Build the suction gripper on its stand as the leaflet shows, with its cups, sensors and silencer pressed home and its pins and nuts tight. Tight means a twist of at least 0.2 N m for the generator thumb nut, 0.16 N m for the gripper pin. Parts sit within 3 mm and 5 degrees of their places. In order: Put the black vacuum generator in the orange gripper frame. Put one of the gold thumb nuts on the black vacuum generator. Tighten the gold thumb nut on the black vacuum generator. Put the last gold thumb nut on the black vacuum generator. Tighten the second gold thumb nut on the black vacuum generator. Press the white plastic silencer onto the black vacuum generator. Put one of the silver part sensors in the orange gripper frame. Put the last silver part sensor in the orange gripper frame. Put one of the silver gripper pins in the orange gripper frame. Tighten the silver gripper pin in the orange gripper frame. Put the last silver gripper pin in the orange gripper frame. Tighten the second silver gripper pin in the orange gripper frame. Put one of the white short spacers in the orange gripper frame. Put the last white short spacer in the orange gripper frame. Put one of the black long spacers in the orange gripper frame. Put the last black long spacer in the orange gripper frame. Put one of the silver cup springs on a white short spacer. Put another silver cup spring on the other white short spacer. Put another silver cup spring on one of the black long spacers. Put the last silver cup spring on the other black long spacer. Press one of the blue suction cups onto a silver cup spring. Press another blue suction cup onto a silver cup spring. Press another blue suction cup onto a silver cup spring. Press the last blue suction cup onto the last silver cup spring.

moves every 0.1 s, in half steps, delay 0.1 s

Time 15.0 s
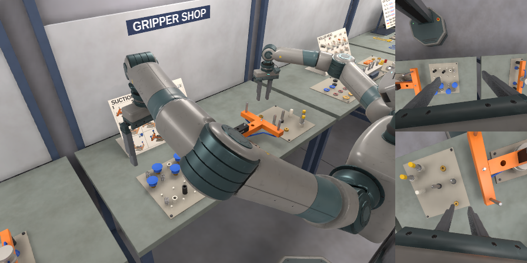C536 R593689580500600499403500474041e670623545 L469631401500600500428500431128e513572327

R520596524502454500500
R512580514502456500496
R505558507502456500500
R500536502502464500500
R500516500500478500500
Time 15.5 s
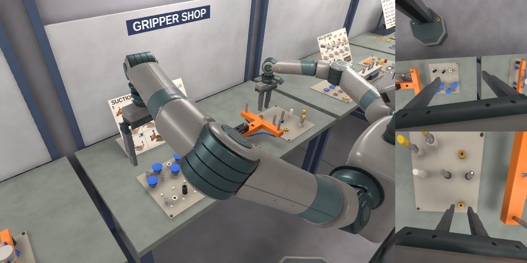C536 R596707585500600500418500442040e672633546 L469631401500600500428500431128e513572327

hold
hold
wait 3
R500508502
R499518504
R500534502
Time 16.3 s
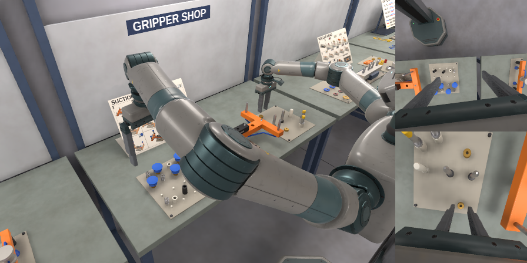C536 R596709586500600499422500437040e671634546 L469631401500600500428500431128e513572327

R502542500
R502546498
R502542498
R500532498
R500522498
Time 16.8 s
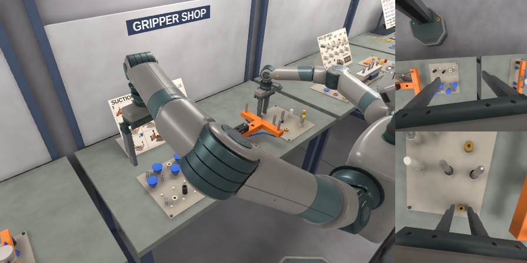C536 R596719586500600499422500437040e670639545 L469631401500600500428500431128e513572327

R500510500
R500504500
hold
hold
R502498498502500500460
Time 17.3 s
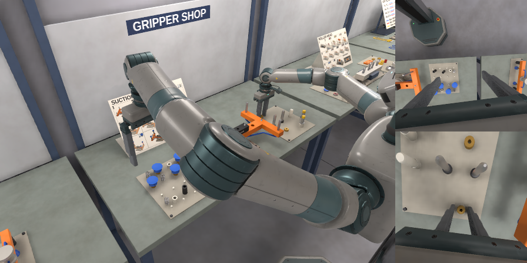C536 R595721586500600499422500437040e669640545 L469631401500600500428500431128e513572327

hold
hold
hold
R502494498500498500500
R500482500500494500500
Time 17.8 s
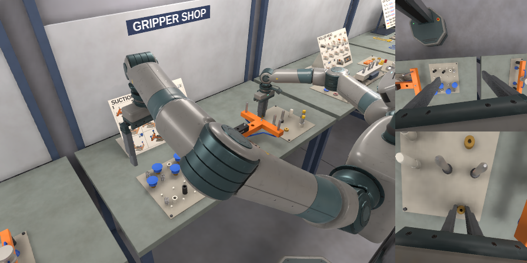C536 R595721586500600500422500437025e670640545 L469631401500600500428500431128e513572327

R498464500500488500500
R495440495500482500500
R488420486500480500500
R477406468500482500500e486452498
R464402449498482500500
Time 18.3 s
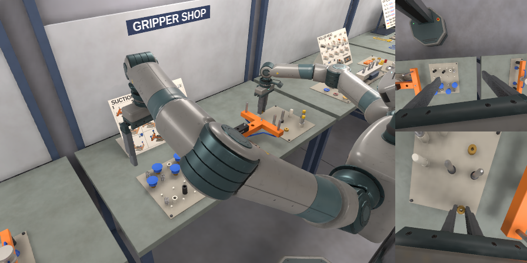C536 R593708584500600500430500428025e669634545 L469631401500600500428500431128e513572327

R456410429498482500500
R448424414498480500500
R442436406500482500500
R436446401500482500500
R431454398500482500500
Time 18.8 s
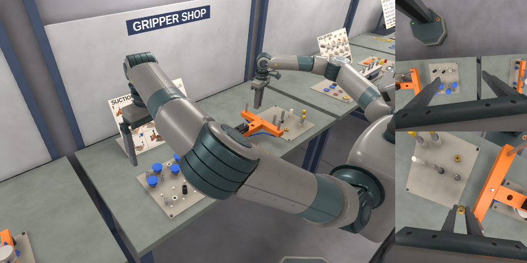C536 R582693568500600500440500420025e665626545 L469631401500600500428500431128e513571327

R428460394498480500500e436474484
R428464394498480500500
R430468392498482500500
R434470391500482500500
R434470391500482500500
